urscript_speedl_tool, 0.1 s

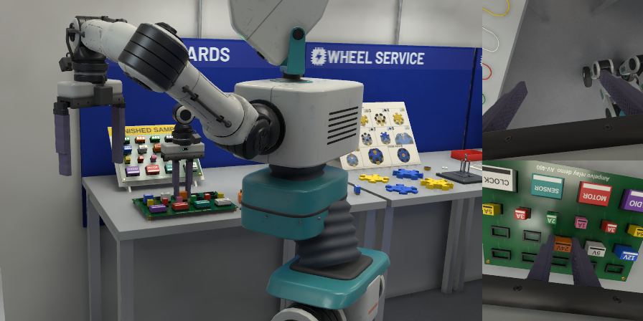R -170 493 1672, 0 100 0, -91 0 -42, 27. L -293 260 1084, 0 100 0, 54 0 84, 128. Base. Camera 529, 1 22 98, 100 -3 0

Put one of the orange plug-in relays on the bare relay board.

speedl(in_tool([0.000, 0.000, 0.000, -0.03, -0.02, 0.00]), a=5) # right
rq_move(176) # right
speedl(in_tool([0.000, 0.000, 0.000, 0.00, 0.00, 0.00]), a=5) # left
rq_move(0) # left
set_base([0.000, 0.000, 0.00])
